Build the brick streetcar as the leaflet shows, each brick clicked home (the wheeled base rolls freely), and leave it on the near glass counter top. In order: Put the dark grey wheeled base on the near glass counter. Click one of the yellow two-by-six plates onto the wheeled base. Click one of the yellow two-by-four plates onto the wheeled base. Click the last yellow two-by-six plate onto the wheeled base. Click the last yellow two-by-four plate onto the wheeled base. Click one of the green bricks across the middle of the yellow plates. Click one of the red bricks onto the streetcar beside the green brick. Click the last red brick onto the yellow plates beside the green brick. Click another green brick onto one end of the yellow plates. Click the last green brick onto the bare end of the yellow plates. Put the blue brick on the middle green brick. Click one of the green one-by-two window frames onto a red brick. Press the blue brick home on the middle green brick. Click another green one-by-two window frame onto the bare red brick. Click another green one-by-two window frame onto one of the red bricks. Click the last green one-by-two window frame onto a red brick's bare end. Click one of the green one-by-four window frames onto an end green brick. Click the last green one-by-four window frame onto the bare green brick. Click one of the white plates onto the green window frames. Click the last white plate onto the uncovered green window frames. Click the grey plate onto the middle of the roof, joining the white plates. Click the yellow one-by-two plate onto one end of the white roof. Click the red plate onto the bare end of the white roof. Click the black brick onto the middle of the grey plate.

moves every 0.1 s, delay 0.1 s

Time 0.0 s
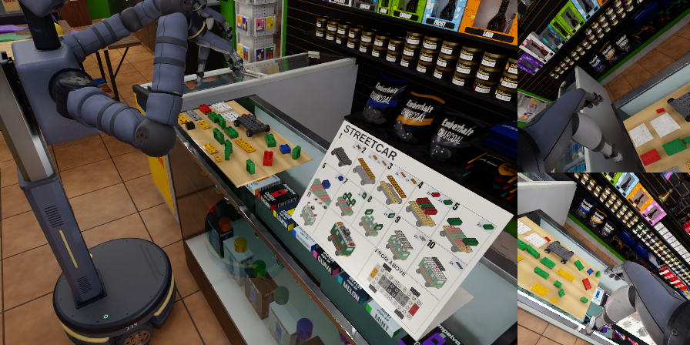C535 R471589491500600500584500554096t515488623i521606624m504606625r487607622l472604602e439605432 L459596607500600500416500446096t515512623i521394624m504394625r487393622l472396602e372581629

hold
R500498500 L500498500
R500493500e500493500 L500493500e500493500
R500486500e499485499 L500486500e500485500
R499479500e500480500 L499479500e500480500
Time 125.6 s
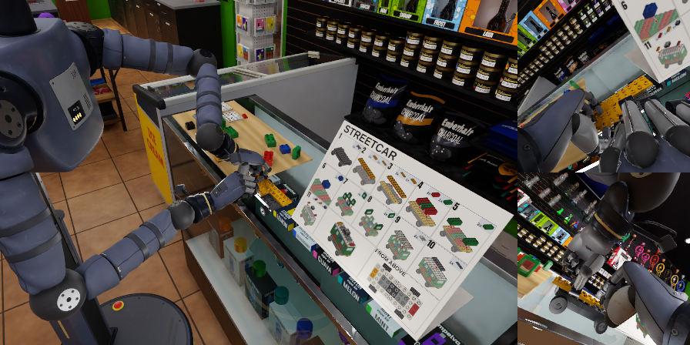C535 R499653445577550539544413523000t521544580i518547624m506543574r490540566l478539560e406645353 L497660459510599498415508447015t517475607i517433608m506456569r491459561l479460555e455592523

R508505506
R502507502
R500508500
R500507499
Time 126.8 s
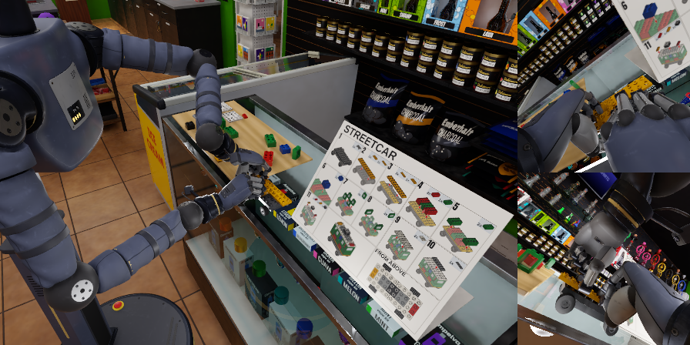C535 R502657448577550539544413523000t521544580i517549625m506543574r490540566l478539560e409645357 L497660459510599498415508447015t517474607i517432608m506456569r491459561l479460555e455592523

Ri501495498 Lt500503500i500498500
Ri500496499 Lt500504501i500496500
Li499496500
Li499496500
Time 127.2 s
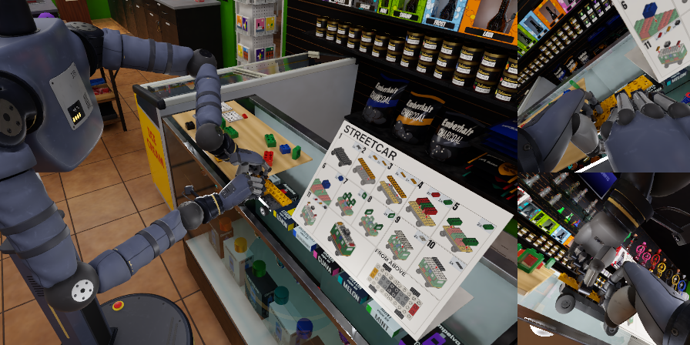C535 R502657448577550539544413523000t521544580i517549625m506543574r490540566l478539560e410645357 L497661459510599498415508447018t517477607i517431608m506456569r491459561l479460555e455592523

Li499497501
Lt500500499
hold
L501500500
L501498500i500498501
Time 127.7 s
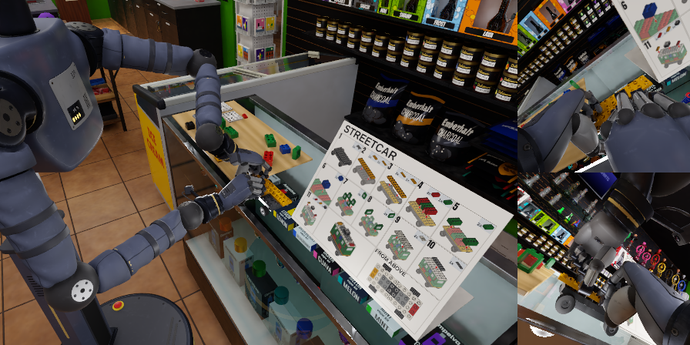C535 R502657448577550539544413523000t521544580i517548625m506543574r490540566l478539560e410645357 L497660459510599498415508447021t517478607i517428608m506456569r491459561l479460555e455592523

L501496500
L500492500i500499500m500500501r500500501l500500501
L500490500i500501499m500500503r500500502l500500502
R500500500 L500493500t499500500m500500504r500501503
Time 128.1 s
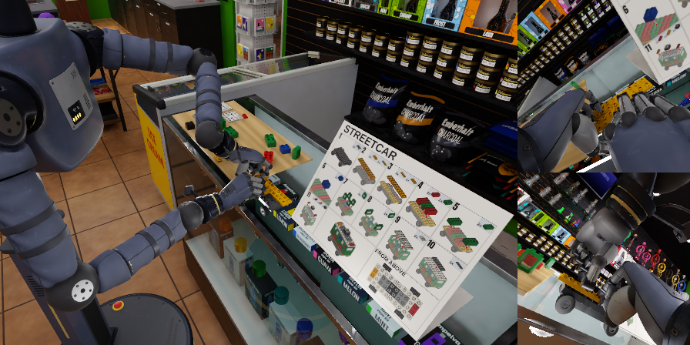C535 R502657448577550539544413523000t521544580i517548625m506543574r490540566l478539560e410645357 L497658459510599498415508447022t517478606i517426608m506456569r491459562l479460555e455591523

R500498500 Lm500500504r500501503l500500502
R500494500i500497499 Ll500500502
R500491500 Lr499500502
R497490498i500501500
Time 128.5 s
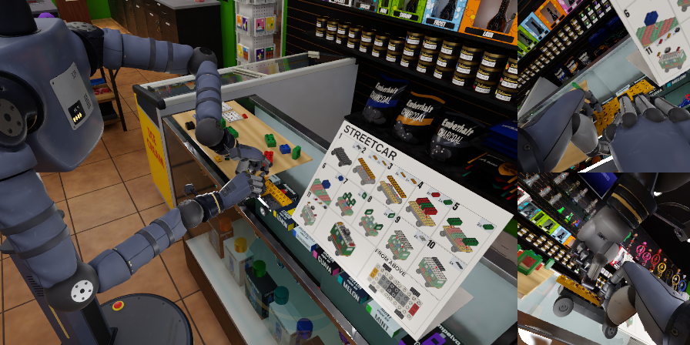C535 R503655448577550539544413523000t521544580i518546624m506543574r490540566l478539560e409645357 L497657459510599498415508447022t516478606i517427608m506456574r491460565l478460558e455590523

R493491495 Ll500501501
R485494489
R476497483
R470499474i500502501 L500499500
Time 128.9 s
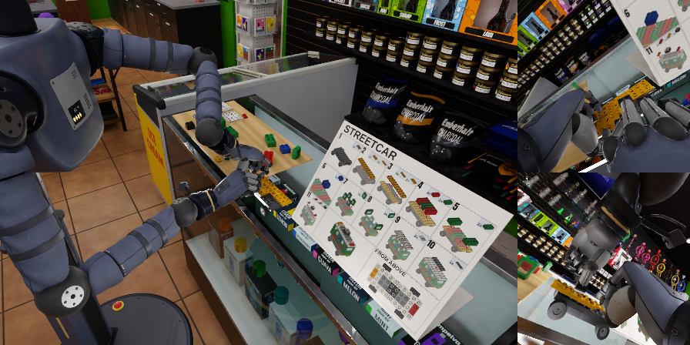C535 R498652444577550539545414523000t521544580i518545624m506543574r490540566l478539560e406645354 L497657459510599498415508447021t516478606i517427608m506456574r490460566l478461559e455590523

R467499468
R470499466e478487463
R476499467501501500500i499502501e483485466
R483499472
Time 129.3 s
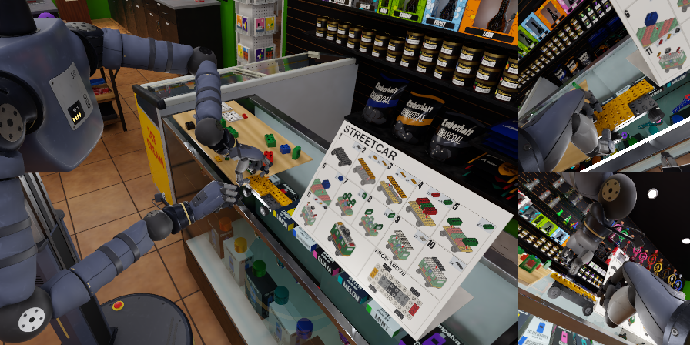C535 R485651431577550539544413523000t521544580i518547624m506543574r490540566l478539560e396641340 L497657459510599498415508447021t516478606i517427608m506456574r490460566l478461559e455590523

R488500478
R494500488i500501500
R498500496
hold
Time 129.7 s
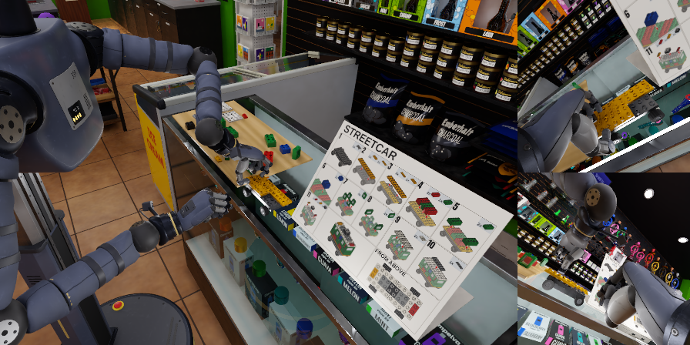C535 R480651423577550539545413522000t521544580i518546624m506543574r490540566l478539560e391636331 L497657459510599498415508447021t516478606i517427608m506456574r490460566l478461559e455590523

Ri500502501
Ri500502501
hold
L501501496500500503500t501495500i501505500
L504503489501499508500e508496485
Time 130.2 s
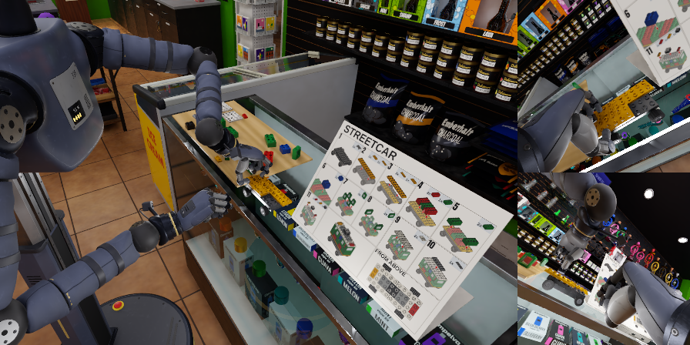C535 R480651423577550539545413522000t521544580i518547624m506543574r490540566l478539560e391636331 L497657459510599498415508447021t516478606i517427608m506456574r490460566l478461559e455590523

L505503487501499509500i501505500e509497481
L503501492501499505500i500505500
L501501498t500499500i500505500
L500503501t500498500i500505500
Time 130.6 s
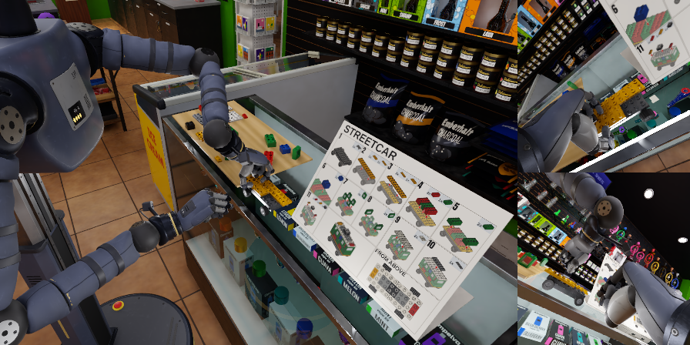C535 R481651423577550539545413522000t521544580i518547624m506543574r490540566l478539560e391637331 L498658455500600500416500446013t517473607i518434608m506456574r490460566l478461559e458589518

L499506501t500497500i500505500
L499507500t500496500i500505500
L500508500t500496500i500505501
L499511500t500496500i500503501
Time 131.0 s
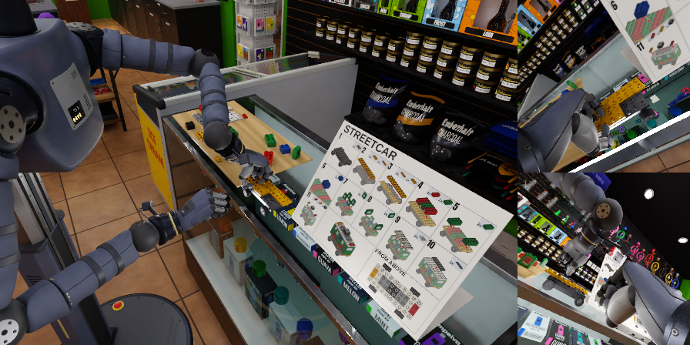C535 R480651423577550539545413522000t521544580i518547624m506543574r490540566l478539560e391637331 L498659456501600500416501446007t517470607i518440607m506456574r490460566l478461559e458590518

L497514501t500497498i500502500
L496518502t502488493i502508496m500500498r500499498l501500498
L497521502t502491495i501506498m500500497r500500497
L498523503i500504501m500500497l501500497
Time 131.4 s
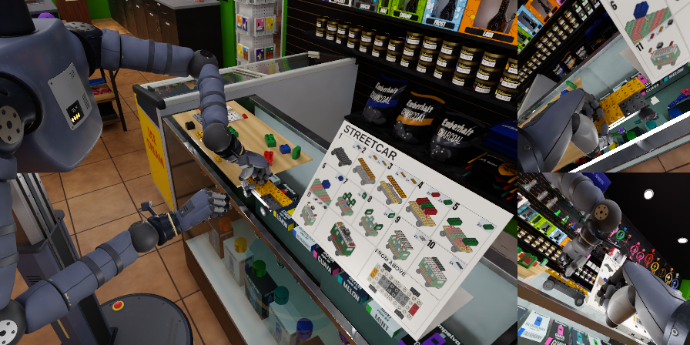C535 R480651423578550539545413522000t521544580i518547624m506543574r490540566l478539560e391636331 L498660455502600499416502446002t517467605i520445603m506456573r490460566l478461559e457591518

L500520504t501492498i500503502m500500497r500500497
Lm500500497l500499498
L500517505t501492497i500504502r500499498
L500512504500500504500m500500498r500499498l500499499
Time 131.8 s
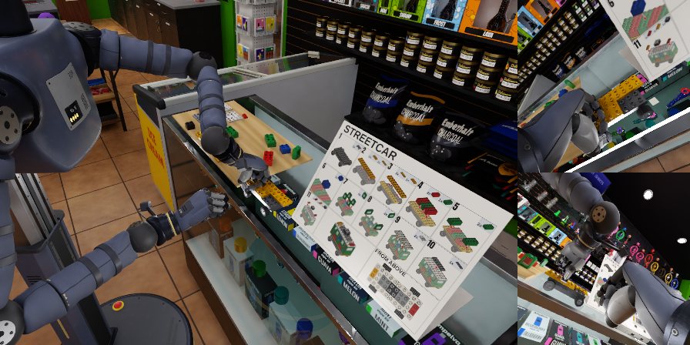C535 R479651423578549539544413522000t521544580i518547624m506543574r490540566l478539560e391637331 L498662455504600500416503446000t518464604i520448602m507456569r490460562l479461556e457592517

L501508504l500500499
L501504503t501494497i500503501r500499498
L501500502t501497498i500499502r500499499e501496500
L502497501e502494499
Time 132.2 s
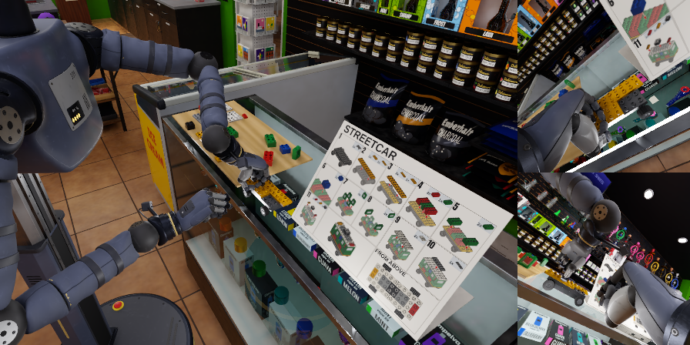C535 R480651423577550539545413522000t521544580i518547624m506543574r490540566l478539560e391637331 L498661455501600500415501447000t517464605i520450603m507456567r490459560l478460554e457592518

L502493501t501493498i500502501m500500499
L500490500t500500503i499495504m500500504r500501504l500501503
L499487500
L500485500i499495502
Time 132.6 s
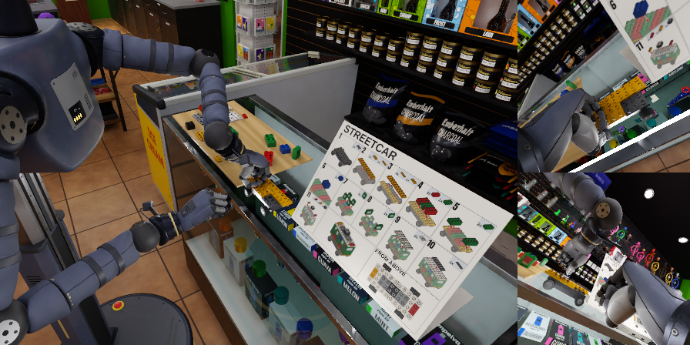C535 R481651423577550539545413522000t521544580i518547624m506543574r490540566l478539560e391637331 L498659455500600500416500446000t518461605i519448606m507456568r490459560l478460555e458590518

L498486503t500501500m500500502r500500502l501500502
L495489509m500500502r500500502
L491492514m500500502r500500502l501500502
L489494518m500500502r500500502
